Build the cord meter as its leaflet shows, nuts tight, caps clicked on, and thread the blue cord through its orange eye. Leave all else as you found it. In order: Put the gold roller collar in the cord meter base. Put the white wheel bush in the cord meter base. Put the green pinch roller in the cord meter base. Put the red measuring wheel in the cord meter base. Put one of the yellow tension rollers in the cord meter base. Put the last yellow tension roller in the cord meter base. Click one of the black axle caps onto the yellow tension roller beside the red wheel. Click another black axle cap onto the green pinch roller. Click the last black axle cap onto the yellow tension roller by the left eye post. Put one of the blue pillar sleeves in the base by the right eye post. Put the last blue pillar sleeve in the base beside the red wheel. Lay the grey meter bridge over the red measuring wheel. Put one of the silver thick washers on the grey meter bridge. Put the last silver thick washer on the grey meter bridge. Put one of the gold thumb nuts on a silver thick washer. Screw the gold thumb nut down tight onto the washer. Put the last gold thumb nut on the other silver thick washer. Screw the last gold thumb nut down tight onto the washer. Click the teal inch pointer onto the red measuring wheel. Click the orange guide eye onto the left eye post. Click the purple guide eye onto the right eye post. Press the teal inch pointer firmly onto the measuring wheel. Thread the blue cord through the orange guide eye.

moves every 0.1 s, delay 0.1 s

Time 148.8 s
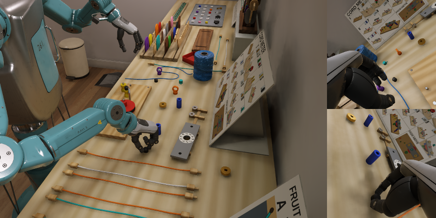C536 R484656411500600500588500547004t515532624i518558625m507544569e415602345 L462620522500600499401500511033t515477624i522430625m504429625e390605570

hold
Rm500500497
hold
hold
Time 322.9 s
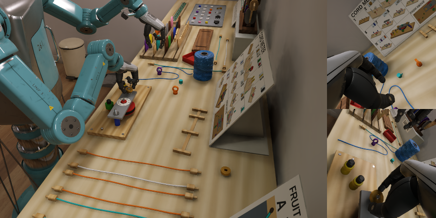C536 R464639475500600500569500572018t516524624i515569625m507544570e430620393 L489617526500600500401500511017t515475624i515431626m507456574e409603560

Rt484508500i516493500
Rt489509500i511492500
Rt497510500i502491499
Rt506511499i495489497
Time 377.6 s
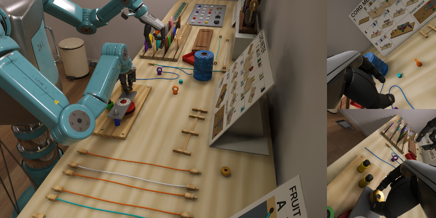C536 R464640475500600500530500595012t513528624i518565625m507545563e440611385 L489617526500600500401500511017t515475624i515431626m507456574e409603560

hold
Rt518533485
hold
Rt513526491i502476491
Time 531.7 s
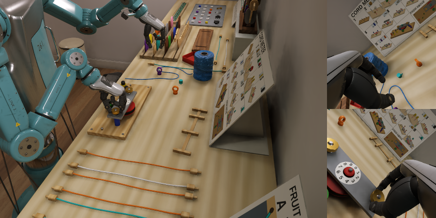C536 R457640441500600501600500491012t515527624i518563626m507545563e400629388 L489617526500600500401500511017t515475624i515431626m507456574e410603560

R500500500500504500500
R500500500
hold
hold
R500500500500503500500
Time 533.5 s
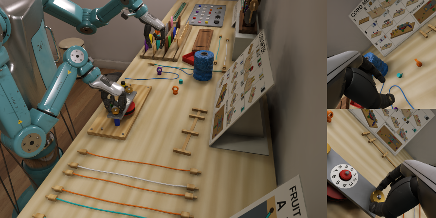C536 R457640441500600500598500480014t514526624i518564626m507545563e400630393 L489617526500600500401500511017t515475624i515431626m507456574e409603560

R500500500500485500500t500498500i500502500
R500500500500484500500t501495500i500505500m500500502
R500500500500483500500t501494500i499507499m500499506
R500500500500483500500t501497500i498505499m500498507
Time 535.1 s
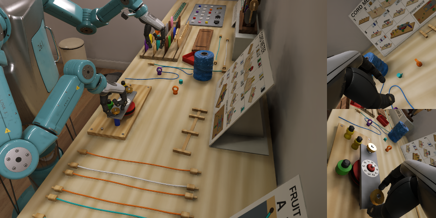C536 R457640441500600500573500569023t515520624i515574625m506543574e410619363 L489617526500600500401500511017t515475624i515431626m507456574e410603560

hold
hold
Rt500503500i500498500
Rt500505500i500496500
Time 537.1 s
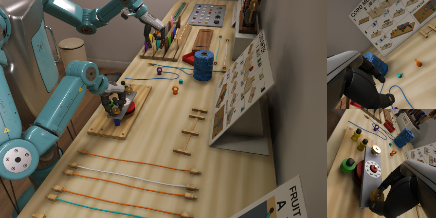C536 R457640441500600500567500575011t515528624i516565625m507543567e412617361 L489617526500600500401500511017t515475624i515431626m507456574e410603560

Rm500500497
hold
R500500500500502500500
R500500500500504500500m500501499
R500500500500505500500
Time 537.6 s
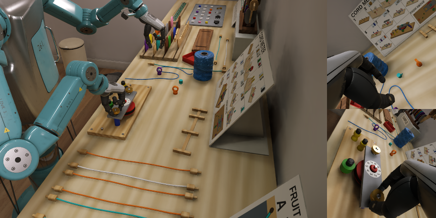C536 R457640441500600500567500574011t515528624i516565625m507543564e411617362 L489617526500600500401500511017t515475624i515431626m507456574e410603560

R500500500500505500500
R500500500500506500500
R500500500500506500500
R500500500500505500500
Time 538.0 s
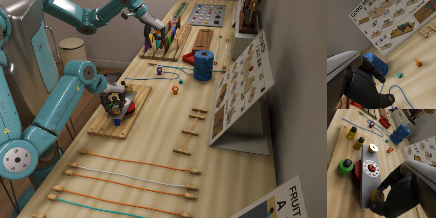C536 R456640441500600501573500568011t514528624i516565625m507544563e410619363 L489617526500600500401500511017t515475624i515431626m507456574e410603560

R500499500500505500500
Rt506525492m500501499
hold
hold
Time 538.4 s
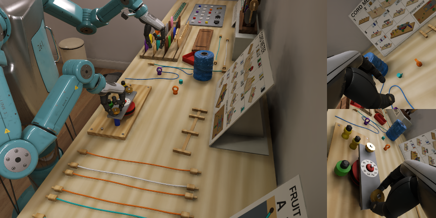C536 R456640441500600501577500564011t513528624i516565625m507544563e409620365 L489617526500600500401500511017t515475624i515431626m507456574e410603560

hold
R501500500499503500500
R501500500499505500500
R500500500500506500500
R500500499500506500500t508526491
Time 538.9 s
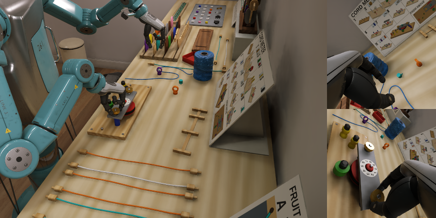C536 R456640441500600500579500562012t513528624i516564625m507545562e409620366 L489617526500600500401500511017t515475624i515431626m507456574e410603560

R500500499500506500500
R500500500500506500500
R500500500500506500500
R501500499500505500500
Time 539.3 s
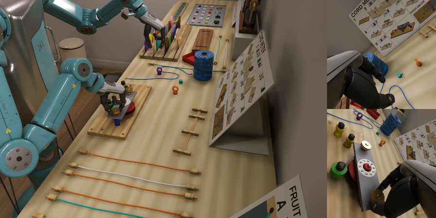C536 R456640441500600500584500554012t512528624i517564625m507545562e407622368 L489617526500600500401500511017t515475624i515431626m507456574e410603560

hold
Rt511526491
hold
hold
R500500500500504500500
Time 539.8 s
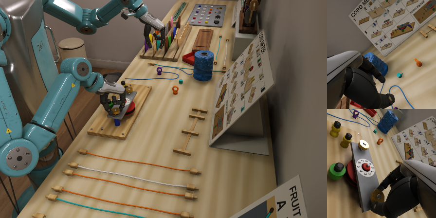C536 R456640441500600500586500551012t512528624i517564625m507545562e406622369 L489617526500600500401500511017t515475624i515431626m507456574e410603560

R500500500500506500500
R500500500500506500500t512526491
R500500499500506500500
R500500499499506500500
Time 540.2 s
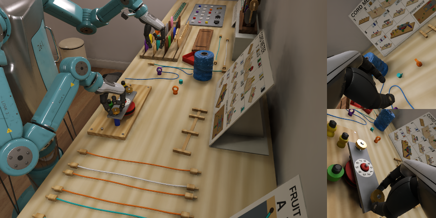C536 R456640441500600501589500545012t511528624i517564625m507545562e405623371 L489617526500600500401500511017t515475624i515431626m507456574e410603560

R500500500499506500500t514526491i502477491
R500500500500507500500
R500500499500506500500
R500500499500504500500
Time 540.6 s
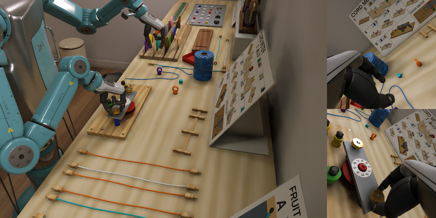C536 R456640441500600500592500538012t511528624i516564625m507545562e405624373 L489617526500600500401500511017t515475624i515431626m507456574e410603560

Rt515526490
hold
hold
R500500500500504500500
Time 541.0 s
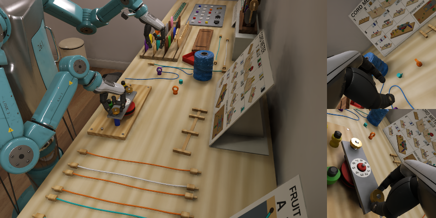C536 R457640441500600500593500537012t512528624i516564625m507545562e404625374 L489617526500600500401500511017t515475624i515431626m507456574e410603560

R500499500500506500500
R500500500500506500500t515527490i502478492
R500500500500507500500e501502505
R500500500500507500500e501502506
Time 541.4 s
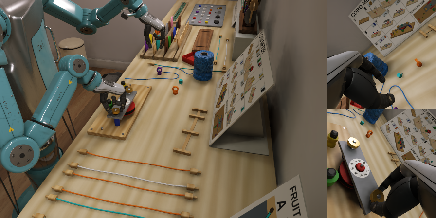C536 R457640441500600500595500531012t513528624i515565625m507545562e403625375 L489617526500600500401500511017t515475624i515431626m507456574e410603560

R500500500500507500500
R500500500500507500500
R500500500500506500500
R499500503500504500500
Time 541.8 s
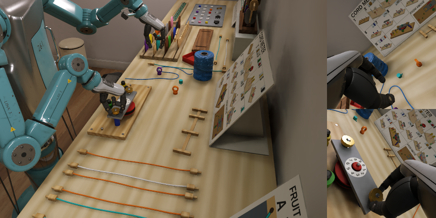C536 R457640440500600500597500522011t516528624i515564625m507545562e403626377 L489617525500600500401500511017t515475624i515431626m507456574e410603560

hold
hold
hold
R499499505501502500500
R499499505501504500500
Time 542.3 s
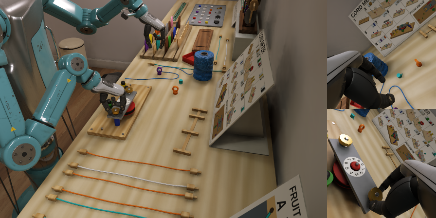C536 R457640440500600499598500520011t516529624i515564625m507545562e403626378 L489617525500600500401500511017t515475624i515431626m507456574e410603560

R499500505501505500500
R500500505501506500500
R500499505501506500500
R500499505501506500500
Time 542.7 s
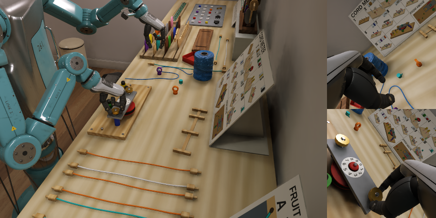C536 R457640440500600500599500513011t515529624i515564625m507545562e402627380 L489617525500600500401500511017t515475624i515431626m507456574e410603560

R500499505501505500500
R500499505501505500500
hold
hold
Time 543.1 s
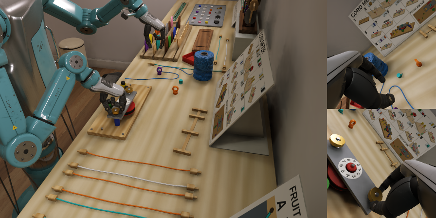C536 R457640440500600500600500506011t514529624i515564625m507545562e401628383 L489617525500600500401500511017t515475624i515431626m507456574e410603560

R500499505500503500500
R500499505500505500500
R500499506501506500500
R500499506501506500500
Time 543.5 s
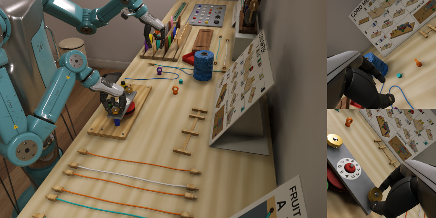C536 R457640440500600499600500502010t514529624i515564625m507545562e401628384 L489617525500600500401500511017t515475624i515431626m507456574e410603560

R500499505501505500500
R500499505501505500500
R500499505501506500500
R500499505501506500500
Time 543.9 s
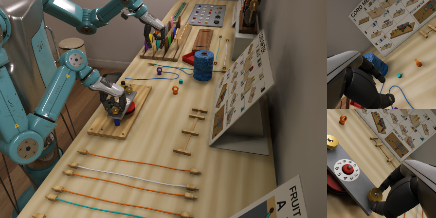C536 R456640440500600500600500494010t513529624i515564625m507545562e400629387 L489617525500600500401500511017t515475624i515431626m507456574e410603560

hold
hold
R500500501500500500500
hold
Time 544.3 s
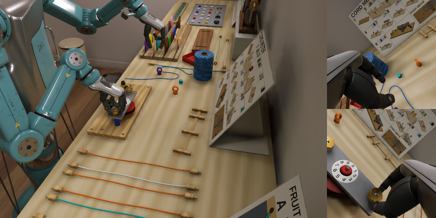C536 R456640440500600500599500489010t512529624i515564625m507545562e400629388 L489617525500600500401500511017t515475624i515431626m507456574e410603560

hold
hold
R500500500500500500500
hold
hold
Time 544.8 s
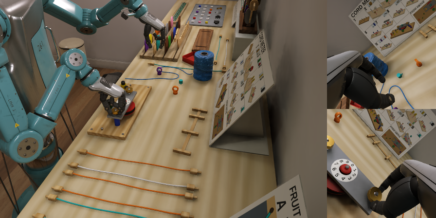C536 R456640439500600499599500490009t515530623i515563625m507545562e400629387 L489617525500600500401500511017t515475624i515431626m507456574e410603560

Rt510522491i503483493
hold
Rt507517494i502487495
R502499506t502506499i500496499
Rt500499500i500501500
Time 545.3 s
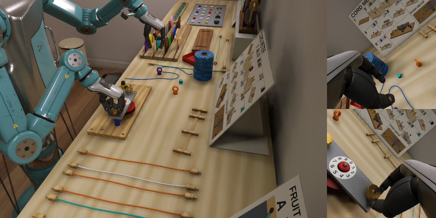C536 R456640438499600499599501489006t519532623i516560624m507545562e400629387 L489617525500600500401500511017t515475624i515431626m507456574e410603560

Rt501499500i500501500
Rt502499500i500501500
Rt502499500i500501500
Rt502497500i500503500m500500502
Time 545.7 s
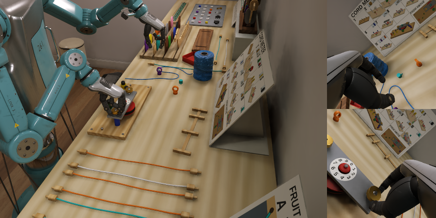C536 R456640439500600499599500489011t516528624i515564625m507545562e400629388 L489617525500600500401500511017t515475624i515431626m507456574e410603560

Rt501496500i500505500m500497504
Rt501496500i500506500m500498507
Rt499497500i500504500m500498507
Rt499497500i500503500m499500506
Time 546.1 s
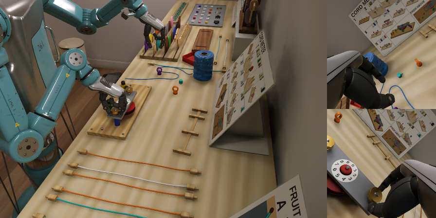C536 R456640439500600500599500489017t517524624i515569625m507543566e400629388 L489617526500600500401500511017t515475624i515431626m507456574e410603560

Rt499496500i500504500m499501505
hold
hold
hold
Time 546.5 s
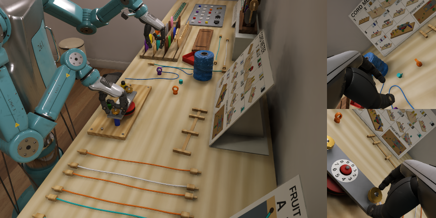C536 R456640439500600500599500489024t516520624i515574625m506543573e400629388 L489617526500600500401500511017t515475624i515431626m507456574e410603560

hold
R500500503500497500500t500499500
R500500506501494500500t500498500i500502500
R501500506501490500500
R501499503500486500500t500497500i500503500
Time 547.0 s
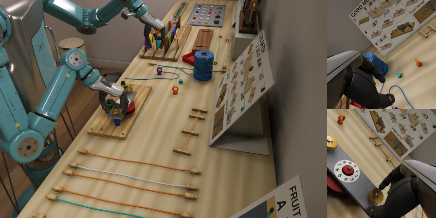C536 R456640441500600500600500494026t516518624i515575625m506544574e400629388 L489617526500600500401500511017t515475624i515431626m507456574e410603560

R501499502500483500500
R500500502501482500500t500497500i500503500
R500501502501481500500t500497500
R500500502500481500500
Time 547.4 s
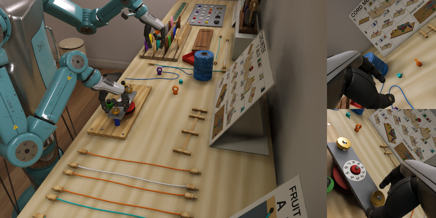C536 R457640442500600500599500517030t515516624i515579625m506544574e402627381 L489617526500600500401500511017t515475624i515431626m507456574e410603560

R501500502500481500500
R501500501501480500500
R500500501501480500500
R500500501500481500500t500501500e512488479
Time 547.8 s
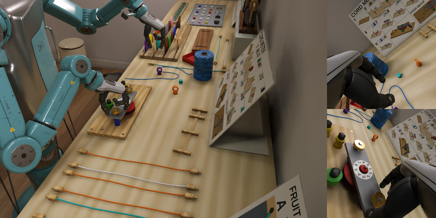C536 R457640443500600500590500545033t515514624i515580625m506544574e406624373 L489617526500600500401500511017t515475624i515431626m507456574e410603560

R500500501500481500500i500499500e513488480
R500500500501481500500t500502500i500498500
R500500499501481500500t500504500i500496500
R500500499500481500500t500502500i500498500
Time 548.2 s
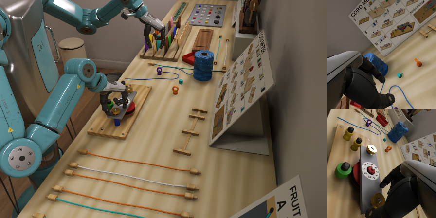C536 R457640443500600500573500568032t515515624i515579625m506544574e411619365 L489617526500600500401500511017t515475624i515431626m507456574e410603560

R500500500500481500500t500503500i500497500
R500500500500481501500t500506500i501494500m500500498
R500500500500480501500t500501500i500499500m501500500
R500500500500480500500t500505500i500495500m500500499
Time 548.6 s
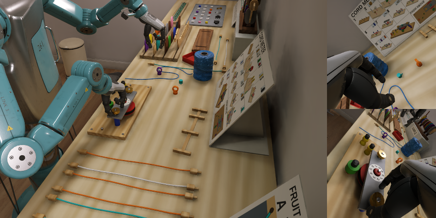C536 R457640443500600500554500584027t516518624i515576625m506544574e416614360 L489617526500600500401500511017t515475624i515431626m507456574e410603560

R500500500501481500500t499499500i499502500m500500501
R500500500500481500500m500500501
R501500500500481500500
R500500500500481501500
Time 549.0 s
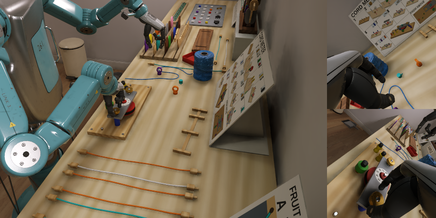C536 R457640443500600500524500597025t515519624i515574625m506544574e422610357 L489617526500600500401500511017t515475624i515431626m507456574e410603560

R500500500500481501500
R500500500500481500500
R499500500500483500500
R499500500500486500500
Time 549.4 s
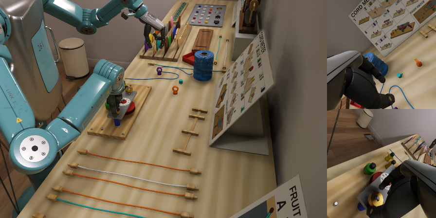C536 R457640443500600500496500600026t515518624i515575625m506544574e427607358 L489617526500600500401500511017t515475624i515431626m507456574e410603560

R500500500500489500500
R500500500500493500500
R500500500500497500500
hold
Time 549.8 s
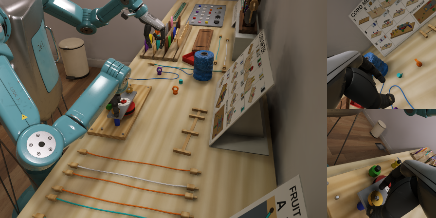C536 R457640443500600500479500598026t515518624i515575625m506544574e430606359 L489617526500600500401500511017t515475624i515431626m507456574e410603560

hold
Rt500502500i500499500
R500500499t500506500i501495500m500500499
R500500498t500501500i501500500m500500501
R499500498t500504500i500497500m500500499
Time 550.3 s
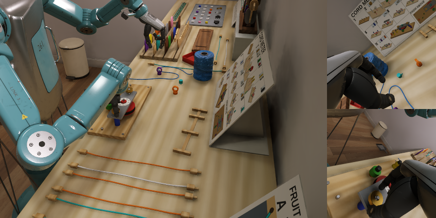C536 R457640442500600500479500598023t515520624i515573625m506544574e430606359 L489617526500600500401500511017t515475624i515431626m507456574e410603560

R499500498t500507499i500494499m500500497
R499500498t501511498i501489498
R499500498t500498500i500502500m500500502
Rm500500502
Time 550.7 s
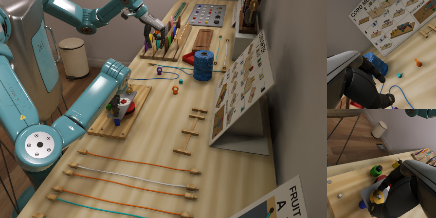C536 R456640441500600500479500598015t515525624i516567624m506543571e430606358 L489617526500600500401500511017t515475624i515431626m507456574e410603560

R500499500t501495501i499507502m500500502
Rt500498501i499502501m500500501
hold
Rt500501500
Rt500505500i500495500
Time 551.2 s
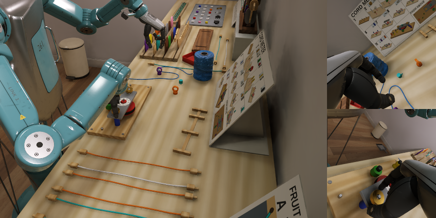C536 R456640441500600500479500598023t515520625i515574626m506543574e430606358 L489617526500600500401500511017t515475624i515431626m507456574e410603560

Rt500507500i500493500
Ri500493500
Rt500501500i500493500
hold
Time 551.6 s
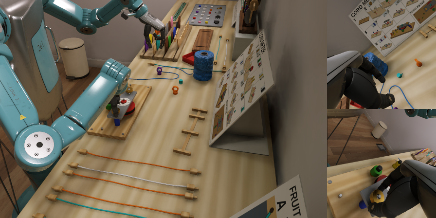C536 R456640441500600500479500598016t515525625i515567626m507543574e430606358 L489617526500600500401500511017t515475624i515431626m507456574e410603560

Rt501513497i502488497m500500499
Rt502525492i504478492m500500497
Rt503533488i505471487
Rm500500497
R500500500t503529490i503474489m500500497
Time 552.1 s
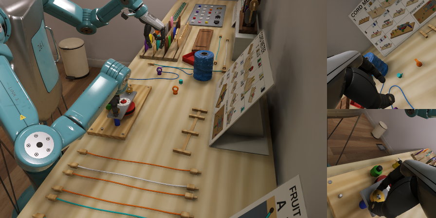C536 R456640441500600500479500598012t516527624i519564626m507543571e430606358 L489617526500600500401500511017t515475624i515431626m507456574e410603560

Rt502524492i499479492m500500497
Rt502527490i497477490m500500497
Rt503530489i497474489m500500497
Rt504530488i503473488m500500497
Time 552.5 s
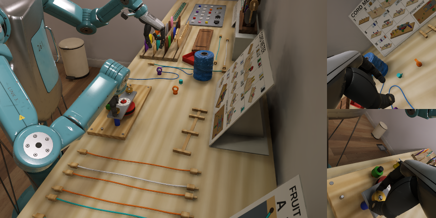C536 R455640441499600500478500598010t516528624i516563625m507543568e430606358 L489617525500600500401500511017t515475624i515431626m507456574e410603560

Ri504474489m500500497
hold
Rt502529489m500501498
R501500500500500500500
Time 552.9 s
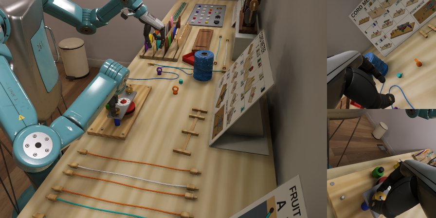C536 R455640441499600500478500598009t517529624i515562625m507544564e429606358 L489617526500600500401500511017t515475624i515431626m507456574e410603560

hold
hold
hold
R500500500500500500500
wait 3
Rt502527490i505475490
Rt501513496i502488496
Rt500499500i501500500
Ri500501500
Rt500499500i500501500
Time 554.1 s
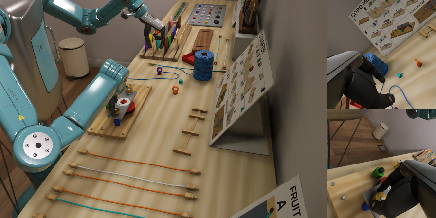C536 R455640441499600500478500597010t517529624i515563625m507544563e429606358 L489617526500600500401500511017t515475624i515431626m507456574e410603560

Rt500499500i500501500
Rt500498500i500503500
Rt499495500i500506500m500499504
Rt499496500m500499507
Rt499498500i500503500m500499507
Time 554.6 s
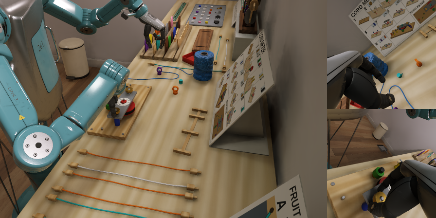C536 R455640441499600500478500597017t516524624i515569625m507544565e429606358 L489617526500600500401500511017t515475624i515431626m507456574e410603560

Rm500500506
Rt499496500i500504500m500500504
hold
Rm500500502
